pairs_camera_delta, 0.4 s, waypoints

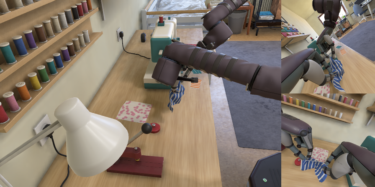R 177 -66 994, -21 94 28, -91 -29 30, 0, tips 14 36 140, 16 46 142, 7 38 66, -9 36 57, -23 35 51. L 141 -20 931, 14 59 79, -14 80 -58, 0, tips 15 -35 141, 15 -49 141, 7 -38 66, -9 -37 58, -23 -35 52. Camera 674, -8 -83 -55

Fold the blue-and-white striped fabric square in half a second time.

R: position x=-6 y=+3 z=+4 rotation rx=+12.6 ry=-1.1 rz=+0.8 grip=+1 thumb thumb_x=+1 thumb_y=+12 thumb_z=-4 index index_x=+2 index_y=-13 index_z=-7 ring ring_x=+0 ring_y=+0 ring_z=+0 little little_x=+0 little_y=+0 little_z=+0 | L: position x=-6 y=+3 z=+4 rotation rx=+4.6 ry=+0.2 rz=-1.0 thumb thumb_x=+1 thumb_y=-13 thumb_z=-4 index index_x=+2 index_y=+11 index_z=-5 middle middle_x=+0 middle_y=+0 middle_z=+0 ring ring_x=+0 ring_y=+1 ring_z=+0 little little_x=+0 little_y=+0 little_z=+0
